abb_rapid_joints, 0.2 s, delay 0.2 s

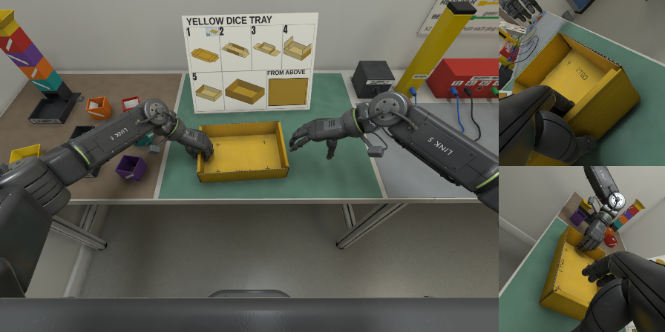R joints 43 53 -52 101 -84 59 132, 482 -160 929, 3 14 -99, 21 97 14, 81, tips 13 -10 103, 18 89 104, 4 89 106, -11 90 102, -23 87 86. L joints 54 35 -70 68 -80 61 107, 536 148 822, 0 0 -100, 0 100 0, 4, tips 13 -33 104, 18 -50 105, 4 -50 105, -10 -49 101, -23 -48 92. Torso joints 769. Base. Head 0 57. Camera 123 -1 1425, 54 0 -84, 0 -100 0
T_ROB_R: MoveAbsJ [43.2,52.9,-52.5,100.9,-84.3,58.8,131.8], vmax, fine, tool0;
T_ROB_R: g_MoveTo 80.6;
T_ROB_R: Set_thumb [12.6,-10.1,103.0];
T_ROB_R: Set_index [18.1,89.2,104.2];
T_ROB_R: Set_middle [3.6,89.4,105.7];
T_ROB_R: Set_ring [-10.8,90.3,102.4];
T_ROB_R: Set_little [-23.1,87.4,85.6];
T_ROB_L: MoveAbsJ [53.7,35.1,-70.2,67.6,-80.1,61.2,106.9], vmax, fine, tool0;
T_ROB_L: g_MoveTo 4.4;
T_ROB_L: Set_thumb [13.4,-32.9,103.5];
T_ROB_L: Set_index [17.6,-50.0,104.8];
T_ROB_L: Set_middle [4.0,-49.7,105.0];
T_ROB_L: Set_ring [-10.1,-49.3,100.5];
T_ROB_L: Set_little [-23.0,-47.8,91.7];
Set_torso [768.6];
Set_base [0.0,0.0,0.0];
Set_head [0.0,57.4];

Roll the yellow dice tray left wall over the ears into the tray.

T_ROB_R: Set_thumb [12.6,-10.2,103.0];
T_ROB_R: Set_index [18.0,89.2,104.4];
T_ROB_R: Set_middle [3.6,89.6,105.7];
T_ROB_R: Set_ring [-10.8,90.5,102.4];
T_ROB_L: MoveAbsJ [53.5,35.0,-70.3,67.3,-80.1,61.2,106.6], vmax, fine, tool0;
T_ROB_L: g_MoveTo 9.1;
T_ROB_L: Set_thumb [13.6,-30.1,103.9];
T_ROB_L: Set_index [17.0,-52.9,104.9];
T_ROB_L: Set_middle [3.3,-52.8,105.1];
T_ROB_L: Set_ring [-10.1,-52.2,100.6];
T_ROB_L: Set_little [-23.8,-50.7,91.7];
Set_base [0.1,0.0,0.0];
Set_head [0.0,57.3];
